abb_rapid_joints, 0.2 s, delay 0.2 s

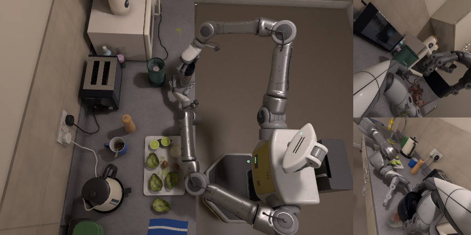R joints 15 128 -40 97 -14 51 106, 472 -530 1080, 1 1 -100, 77 64 1, 72, tips 12 9 134, 26 96 135, 7 99 135, -11 47 60. L joints 80 -8 -63 67 -162 20 -44, 491 -495 1015, -28 -95 -12, -96 29 0, 102, tips 9 9 134, 25 -111 135, 6 -108 136, -12 -108 132. Torso joints 640. Camera 564 184 2219, -3 -35 -94, -100 -2 4
T_ROB_R: MoveAbsJ [15.1,127.7,-39.8,96.9,-13.8,51.4,105.7], vmax, fine, tool0;
T_ROB_R: g_MoveTo 71.6;
T_ROB_R: Set_thumb [11.8,9.3,133.9];
T_ROB_R: Set_index [25.9,95.6,135.4];
T_ROB_R: Set_middle [6.5,98.7,135.0];
T_ROB_R: Set_ring [-11.1,46.8,60.3];
T_ROB_L: MoveAbsJ [79.6,-7.6,-62.7,66.9,-162.2,19.9,-43.7], vmax, fine, tool0;
T_ROB_L: g_MoveTo 101.6;
T_ROB_L: Set_thumb [9.0,8.5,133.5];
T_ROB_L: Set_index [24.8,-111.0,135.3];
T_ROB_L: Set_middle [6.3,-107.6,135.7];
T_ROB_L: Set_ring [-11.7,-108.4,131.5];
Set_torso [640.2];

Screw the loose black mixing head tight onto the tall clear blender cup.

T_ROB_R: MoveAbsJ [14.9,127.8,-39.6,96.8,-14.0,51.5,105.8], vmax, fine, tool0;
T_ROB_R: g_MoveTo 56.7;
T_ROB_R: Set_thumb [16.8,46.3,127.9];
T_ROB_R: Set_index [24.0,75.8,134.5];
T_ROB_R: Set_middle [6.9,77.6,132.1];
T_ROB_R: Set_ring [-11.1,46.9,60.3];
T_ROB_L: MoveAbsJ [77.9,4.6,-62.7,84.3,-156.4,29.0,-44.2], vmax, fine, tool0;
T_ROB_L: g_MoveTo 103.4;
T_ROB_L: Set_thumb [8.3,10.2,133.1];
T_ROB_L: Set_index [24.7,-112.0,135.2];
T_ROB_L: Set_middle [6.3,-113.1,135.6];
T_ROB_L: Set_ring [-11.7,-112.8,131.5];
